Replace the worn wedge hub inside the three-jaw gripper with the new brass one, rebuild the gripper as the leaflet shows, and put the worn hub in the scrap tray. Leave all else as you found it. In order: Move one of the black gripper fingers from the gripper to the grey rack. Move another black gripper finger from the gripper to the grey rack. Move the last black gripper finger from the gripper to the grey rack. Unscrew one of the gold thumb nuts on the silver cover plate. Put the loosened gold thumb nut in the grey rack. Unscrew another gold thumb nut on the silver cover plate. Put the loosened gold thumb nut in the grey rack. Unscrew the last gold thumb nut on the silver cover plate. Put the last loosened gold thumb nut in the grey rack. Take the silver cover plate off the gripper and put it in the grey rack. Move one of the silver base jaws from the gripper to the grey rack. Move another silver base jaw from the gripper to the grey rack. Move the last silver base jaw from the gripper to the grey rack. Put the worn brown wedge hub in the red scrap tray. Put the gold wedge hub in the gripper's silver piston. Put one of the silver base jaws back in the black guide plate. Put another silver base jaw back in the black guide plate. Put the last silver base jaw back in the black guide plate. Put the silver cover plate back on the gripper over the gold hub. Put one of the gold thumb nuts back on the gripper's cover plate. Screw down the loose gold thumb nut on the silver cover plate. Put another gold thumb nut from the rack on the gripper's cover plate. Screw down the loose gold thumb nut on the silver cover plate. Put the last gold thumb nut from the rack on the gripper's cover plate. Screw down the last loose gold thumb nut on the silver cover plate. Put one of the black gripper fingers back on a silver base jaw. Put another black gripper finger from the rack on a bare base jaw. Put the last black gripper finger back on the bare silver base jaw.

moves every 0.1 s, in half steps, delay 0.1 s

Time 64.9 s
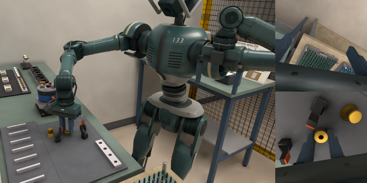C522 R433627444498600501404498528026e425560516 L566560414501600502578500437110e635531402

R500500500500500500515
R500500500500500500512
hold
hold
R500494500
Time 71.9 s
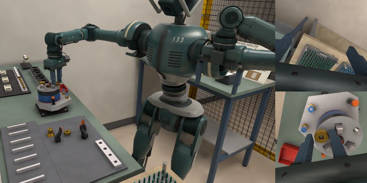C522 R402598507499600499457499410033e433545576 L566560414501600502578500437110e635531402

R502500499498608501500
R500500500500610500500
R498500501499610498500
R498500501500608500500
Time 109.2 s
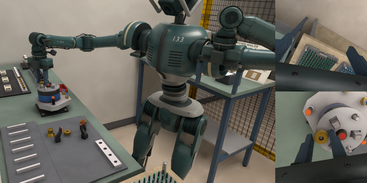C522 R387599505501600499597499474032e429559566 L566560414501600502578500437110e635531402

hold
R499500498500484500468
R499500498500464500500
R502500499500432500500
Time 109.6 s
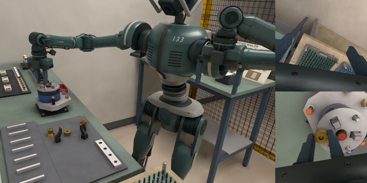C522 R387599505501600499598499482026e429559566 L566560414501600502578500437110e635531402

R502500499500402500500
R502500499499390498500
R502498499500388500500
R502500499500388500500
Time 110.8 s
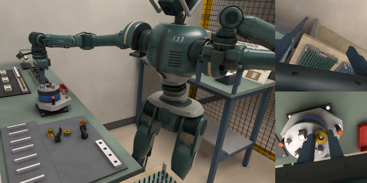C522 R386599508500600501436499577026e429557567 L566560414501600502578500437110e635531402

R502498499500388500500
R501500497500388500500
R501500497500386500500
R501500497500386500500
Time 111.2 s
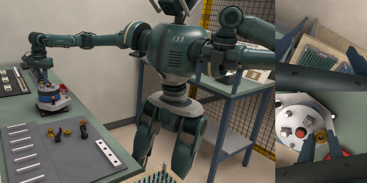C522 R385599508499600501400499502026e429556567 L566560414501600502578500437110e635531402

R501500497500388500500
R501500497500388500500
R501500497500386500500
R501500497500388500500
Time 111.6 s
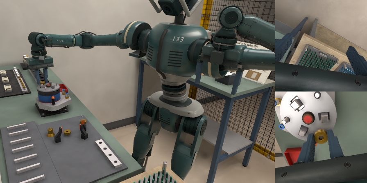C522 R384598506499600499433499426026e429556567 L566560414501600502578500437110e635531402

R499500498500388500500
R499500498500388500500
R501500497500386500500
R501500497500388500500
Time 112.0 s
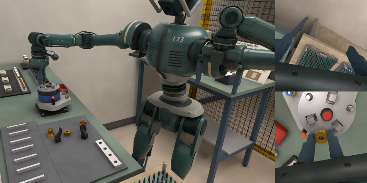C522 R385598505500600499512499401026e429555567 L566560414501600502578500437110e635531402

R501500497500396500500
R501500497500434500500
hold
R501500497500496500500
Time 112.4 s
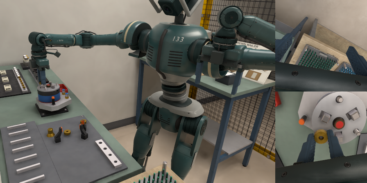C522 R386598504500600499567499426026e429555567 L566560414501600502578500437110e635531402

hold
hold
R501500497500516500514
R501500497500538500507
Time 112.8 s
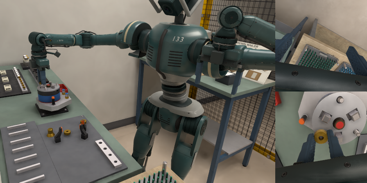C522 R386598504500600499566499425026e429555567 L566560414501600502578500437110e635531402

R501500497500570500500
R500500500500598500500
R500500500500610500500
R500500500500612500500
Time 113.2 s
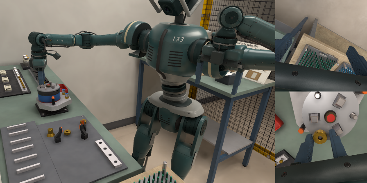C522 R385598504500600499514499401033e429555567 L566560414501600502578500437110e635531402

R500500500500612500500
R500500500500612500500
R501500502500612500500
R501500502500612500500
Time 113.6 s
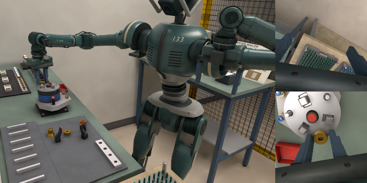C522 R384598506499600499434499425033e429556566 L566560414501600502578500437110e635531402

R500500500500612500500
R500500500500612500500
R500500500500612500500
R500500500500612500500
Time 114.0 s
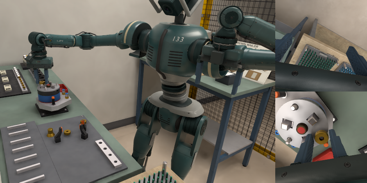C522 R385598507499600501400499500033e429556567 L566560414501600502578500437110e635531402

R499500498500612500500
R500500500501612502500
R500500500501612502500
R500500500500612500500
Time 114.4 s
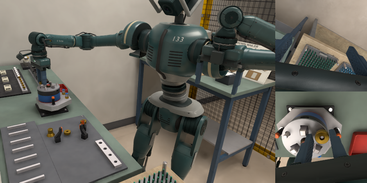C522 R386598508499600502434498575033e429557566 L566560414501600502578500437110e635531402

R500500500500612500500
R500500500500612500500
R500500500500612500500
R501500502500612500500
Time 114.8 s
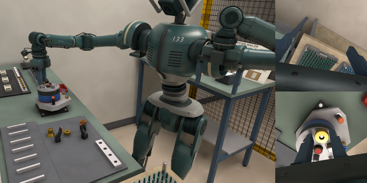C522 R388598507501600502514498599033e429557566 L566560414501600502578500437110e635531402

R501500502500612500500
R500500500500614500500
R500502500500614500500
R500502500500612500500
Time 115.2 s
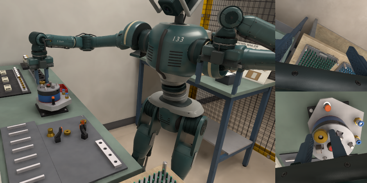C522 R388598506502600500584499554033e429558566 L566560414501600502578500437110e635531402

R500500500500612500500
R500500500500604500500
R500500500500564500500
R500500500500522500500
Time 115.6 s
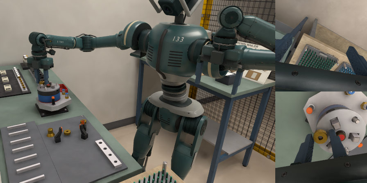C522 R387599504501600499598499479033e429559566 L566560414501600502578500437110e635531402

hold
hold
R498500501500484500468
R498500501500464500500
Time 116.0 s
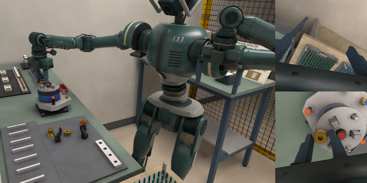C522 R387599504501600499597499477033e429559566 L566560414501600502578500437110e635531402

R498500501500432500500
R500498500500402500500
R500498500500390500500
R500498500500388500500
